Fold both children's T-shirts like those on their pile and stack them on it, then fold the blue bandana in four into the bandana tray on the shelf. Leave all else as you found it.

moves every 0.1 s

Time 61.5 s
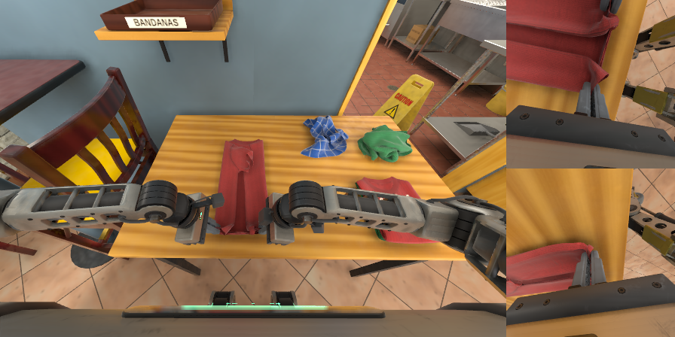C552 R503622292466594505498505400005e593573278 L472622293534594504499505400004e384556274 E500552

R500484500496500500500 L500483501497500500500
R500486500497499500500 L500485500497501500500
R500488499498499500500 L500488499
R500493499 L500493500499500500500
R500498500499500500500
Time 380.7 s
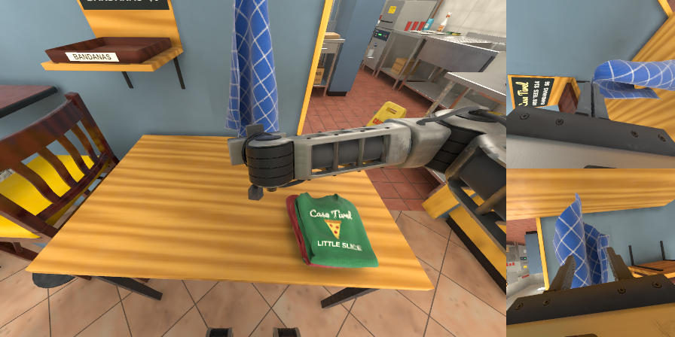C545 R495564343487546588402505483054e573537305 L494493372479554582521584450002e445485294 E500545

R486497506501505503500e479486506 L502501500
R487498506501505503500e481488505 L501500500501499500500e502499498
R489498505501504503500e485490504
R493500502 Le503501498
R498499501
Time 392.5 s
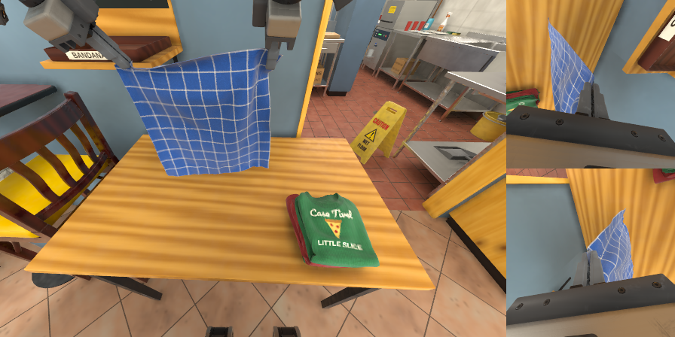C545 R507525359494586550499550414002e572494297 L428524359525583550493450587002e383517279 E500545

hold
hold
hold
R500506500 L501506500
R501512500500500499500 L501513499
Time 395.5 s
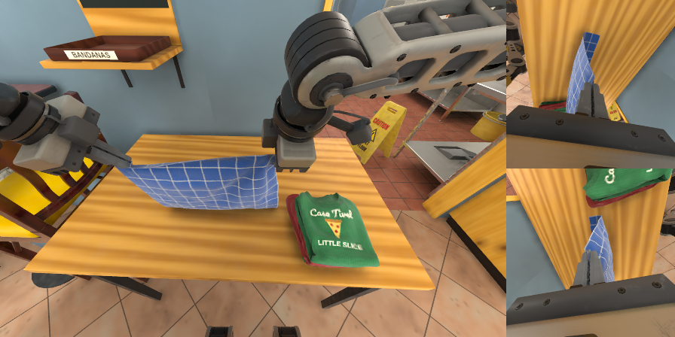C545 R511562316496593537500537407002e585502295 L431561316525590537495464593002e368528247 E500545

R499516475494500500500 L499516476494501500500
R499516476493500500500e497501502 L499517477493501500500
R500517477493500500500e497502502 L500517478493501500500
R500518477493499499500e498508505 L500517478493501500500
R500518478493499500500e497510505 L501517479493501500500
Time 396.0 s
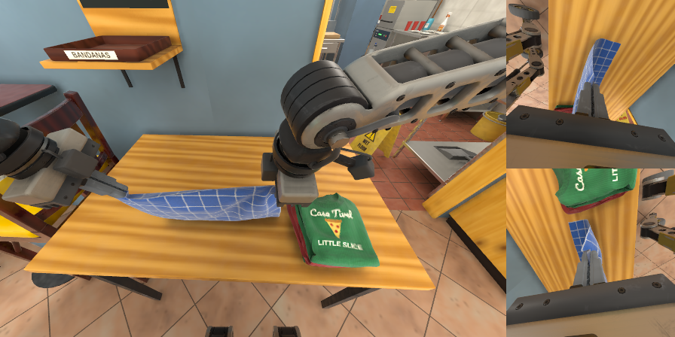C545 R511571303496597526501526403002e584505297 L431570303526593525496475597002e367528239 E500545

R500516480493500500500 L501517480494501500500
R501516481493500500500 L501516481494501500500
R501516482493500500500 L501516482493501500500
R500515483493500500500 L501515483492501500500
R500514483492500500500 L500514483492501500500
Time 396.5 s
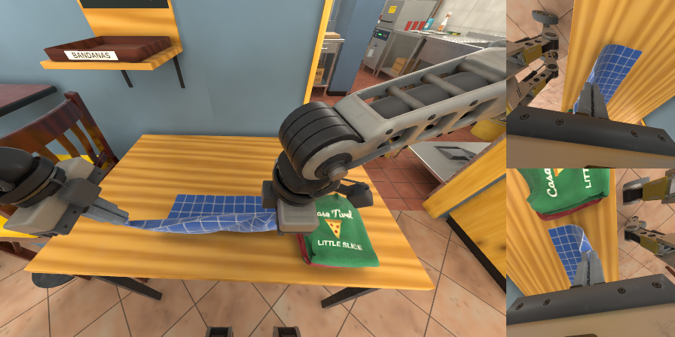C545 R511580293496599513500513401002e583510299 L431579294526596513498487599002e367528235 E500545

R501513484492500500500 L500514484492501500500
R501513485492500500500 L500514486493501500500
R500513487493500500500 L501513487493501500500
R500512488493499500500 L501512487493501500500
R500510489493499500500 L500510487493501500500
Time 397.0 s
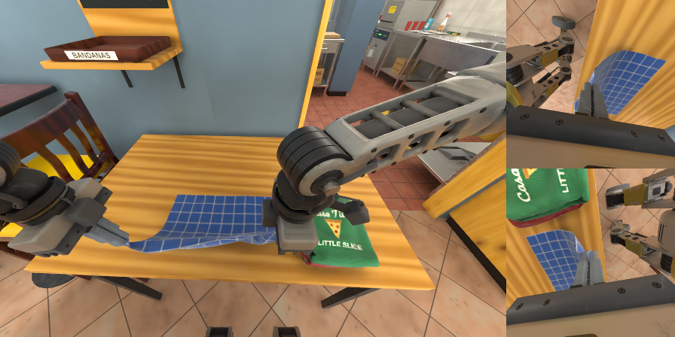C545 R511586286496600499501499400002e583516301 L432586286526596499500501600002e367529234 E500545

R500509489494500500500 L500509489494501500500
R500509489495500500500 L499509490494500500500
R500508491495500500500 L499509492495500500500
R500507493495500500500 L500507493496501500500
R501505496 L500504496
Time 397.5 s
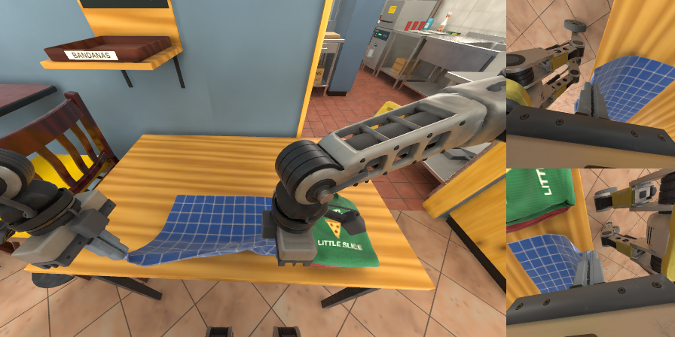C545 R511591281496599490501490401002e582520302 L431590281526596490501510599002e367529235 E500545

L500502499499500500500
L500500500
hold
hold
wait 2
R500500504499500500500 L500500505499500500500
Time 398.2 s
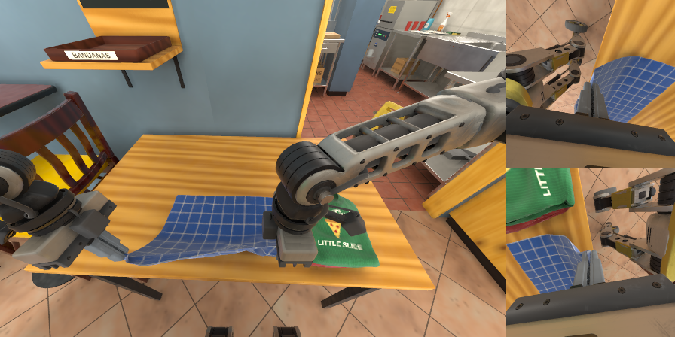C545 R512591281496599490501490401002e583521302 L431591281526596490501510599002e367529235 E500545

R500500509498500500500 L500500509498500500500
R500500512497500499500 L501500513497500500500
R500501513497500499500 L501500513497501500500
R500501513497500500500e502499499 L501501514497501500500
R500501514497500500500 L501501515497500500500
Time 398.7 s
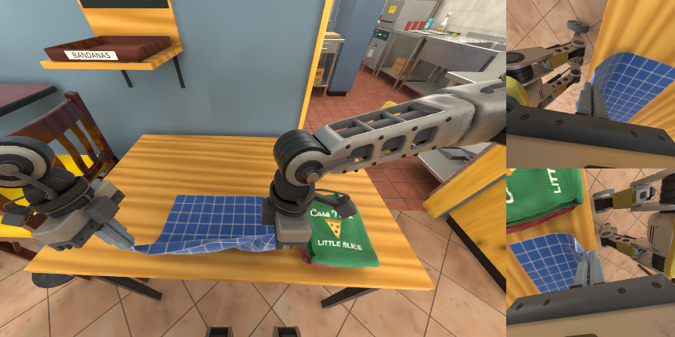C545 R512591287497599485501485401002e584521301 L432591287526595485502515599002e368532244 E500545

R500500516496500499500 L501500517497500500500
R500500517496500499500 L500500518497501500500e504501521
R500501517497500499500 L500501518497501500500e505500522
R501503518497500499500 L500502518497500501500
R501503519497500499500 L500504519497500501500
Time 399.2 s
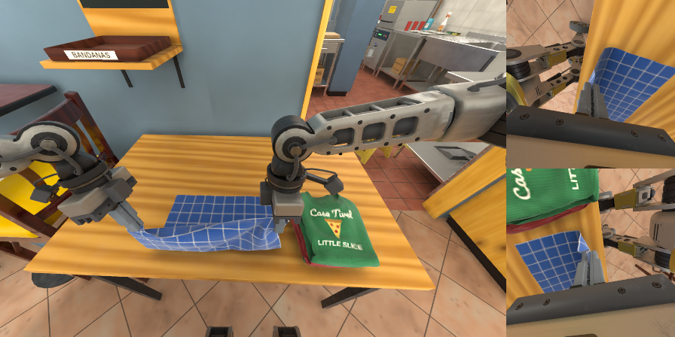C545 R512591296498598479501479402002e583523302 L432591297526594479503521598002e370533255 E500545

R501503519497500499500 L501505520497500501500
R500506519497500499500 L501507520497500501500
R500508519497500499500 L501508521497501500500
R500509519497499499500 L501509520497501500500
R500510520497499499500 L501509519497500501500
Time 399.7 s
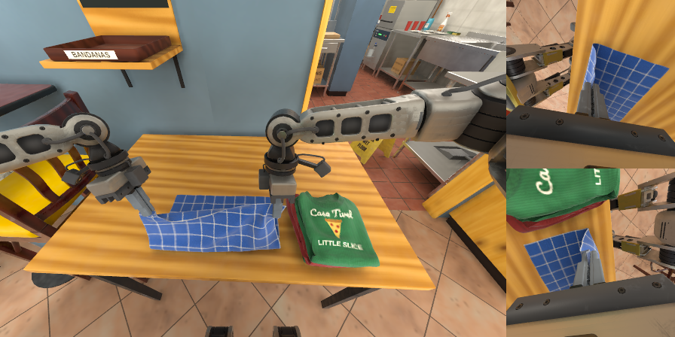C545 R512595307500596473501473404002e580526303 L433595308525593473503527596002e375536266 E500545

R500511520497500499500 L501510519497500501500
R501511520497500499500 L501510519
R501512519498500499500 L502512519498500501500
R500514519498500499500 L502513520497501501500
R500515519498500499500 L501514519497501500500
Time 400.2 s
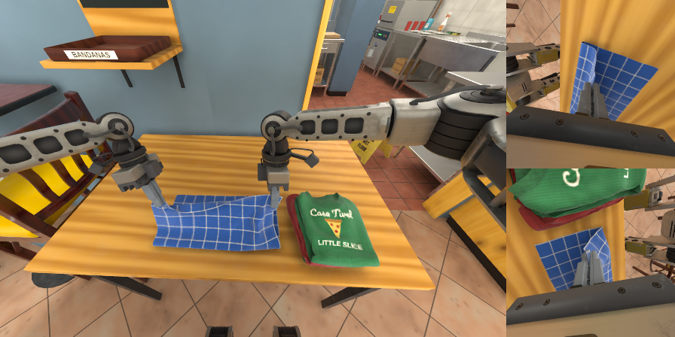C545 R512601318502595468500468405002e574531305 L433601319523592468504532595002e381539277 E500545

R500516518497500499500 L500516518498500500500
R500516516497500500500 L500517516498500501500
R501517514498500500500 L501516516498500501500
R501516513498500499500 L501516515498500501500
R500515512 L501516513498500501500
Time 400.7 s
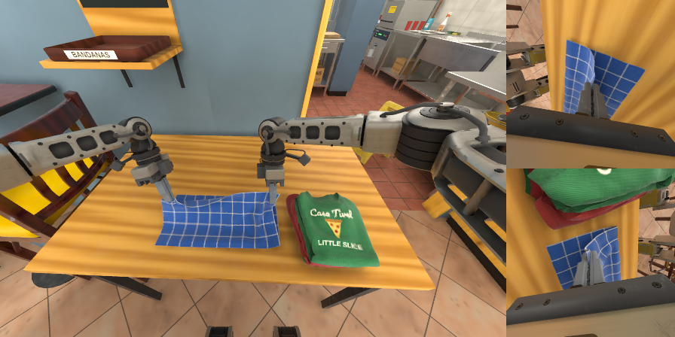C545 R512610326503593463500463407002e567537307 L434609327522590464504537593002e389544285 E500545

R500514512499500500500 L500515511
R501514511499500500500 L500514510499501500500
R500514509 L500514510
R500514509499500499500 L500514509499500501500
R500514509 L499513508
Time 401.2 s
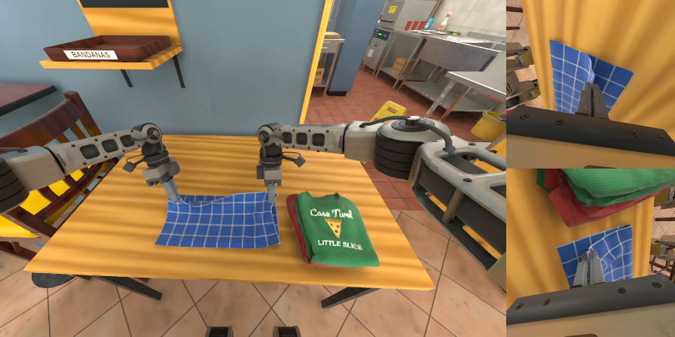C545 R513618332504592461500461408002e560543307 L434617333522590461504539592002e396548290 E500545

R500513507 L499512507
R500512506 L500512506
R500511505499500500500 L500511505499500501500
R500510504 L500510504
R500508503 L501509504
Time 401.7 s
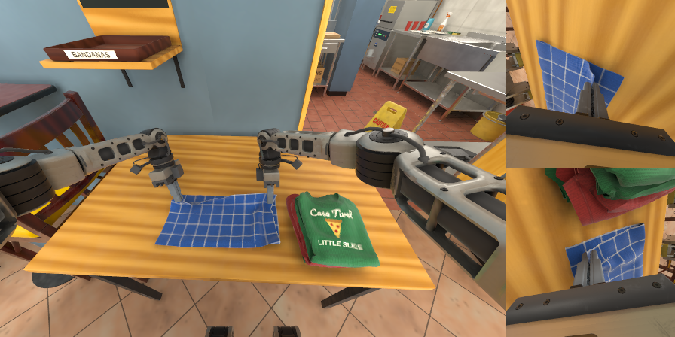C545 R513624335504591459500459409002e554548306 L434623336521589460504540591002e402551293 E500545

R501505502500500499500 L500505502
hold
hold
L500500500
hold
R501500500 L500501501
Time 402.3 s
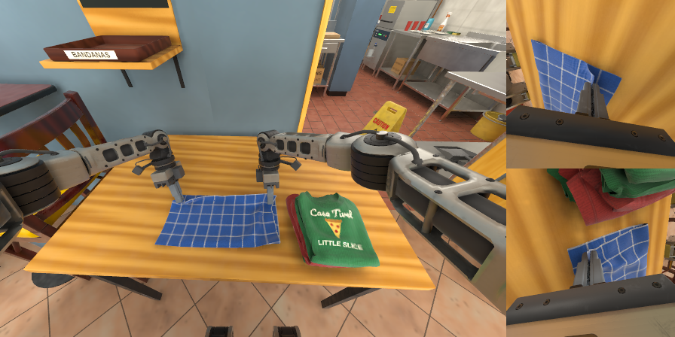C545 R513625335505591460499460409002e553548306 L434625337520589460504540592002e403551294 E500545

R502502501501500500500 L500502501501500500500
R502503502502500500500 L500502501502500500500
R502503502502500500515 L500502501502500500506
R502502502502500500506 L500501502502500500500
R501502502502500500510 L500501503502500500506
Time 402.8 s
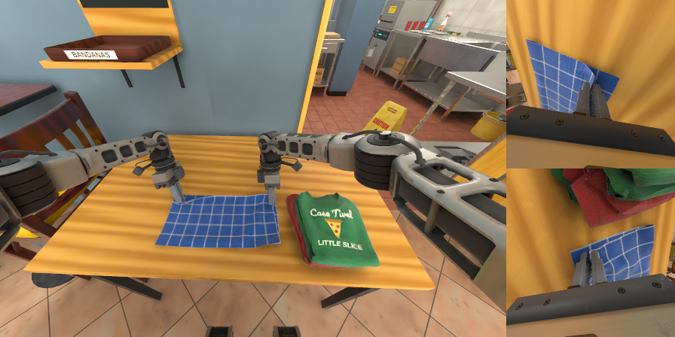C545 R514627336505593463499463407006e554548306 L434626337520591463503537593012e402551293 E500545

R501501503503500500500 L500501503503500500500
R501501504503500500513 L500501503503500501506
R500500504503500500500 L500501504503500501500
R500500504503499500514 L500501505503500501500
R500500505504499501500 L500501505504500501500
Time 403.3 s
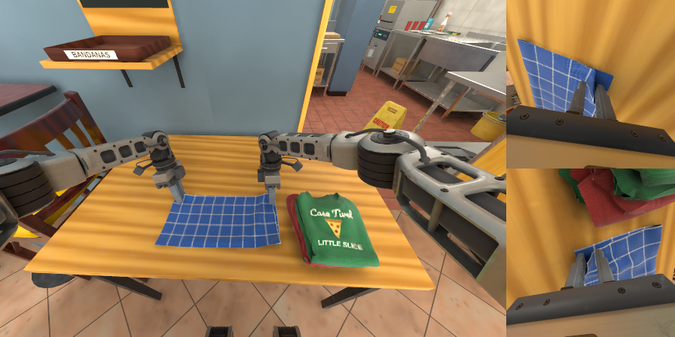C545 R514627338505595468500468405020e555548306 L434626340519593468503532595018e401551293 E500545

R500501506505500501500 L500500506505499501500
R500500507505500501500 L499500507505499501500
R499500508506500501500 L498500508506500500505
R500499509506500501500 L499500509506500501500
R500499508506500501500 L499499509506499501497
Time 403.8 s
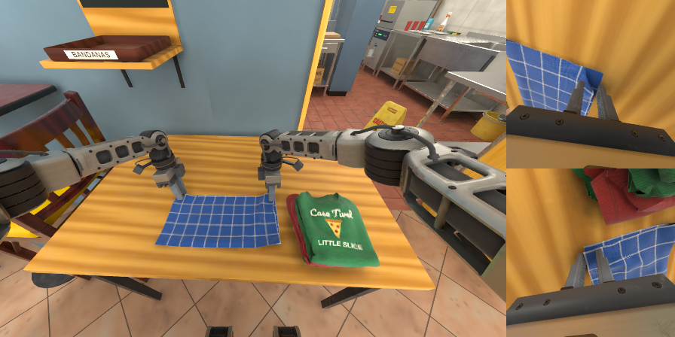C545 R514627342503598478501478402020e558546306 L433626344518596478502522598023e400550292 E500545

R500497507506500501500 L499498508506499501500
R499496506506500501500 L498496506506500500500
R498491506506501501500 L498491506505500500500
R497484505505500501500 L499484505505499500500
R497477505505500502500e509481502 L499478505506499500500
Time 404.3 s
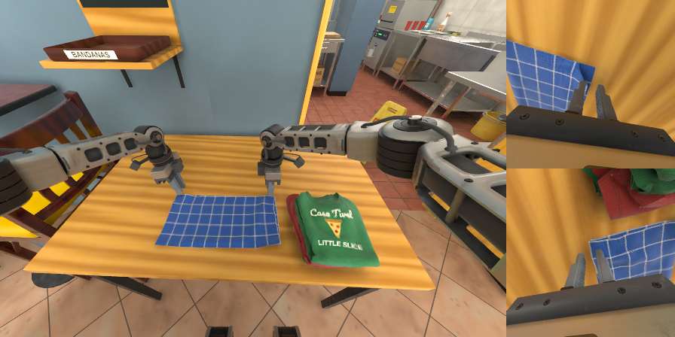C545 R513621346501599489501489401020e562542307 L432621347518598489500511599020e396548290 E500545

R497473504505500502500 L498474505506500500500
R498479503504500501500 L499479503
R499490502 L500490501501500500500
hold
hold
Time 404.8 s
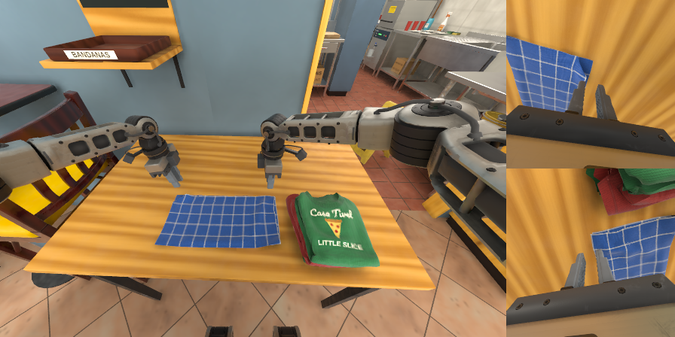C545 R512614347500600493501493400020e565536307 L432614348518598493500507600020e393544288 E500545

hold
B500500505
B500500517
B500500534
R498500500 L498500500 B500500549
L498500499 B500500560
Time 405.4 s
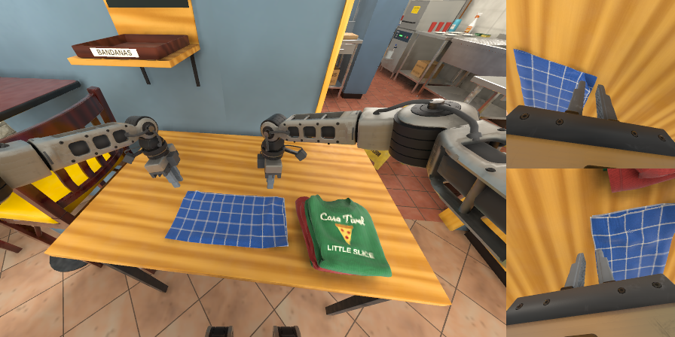C545 R512614347500600493501493400020e564536307 L432614348517598493500507600020e393544288 E500545

B500500567
B500500568
L500500500 B500500564
B500500556
B500500544
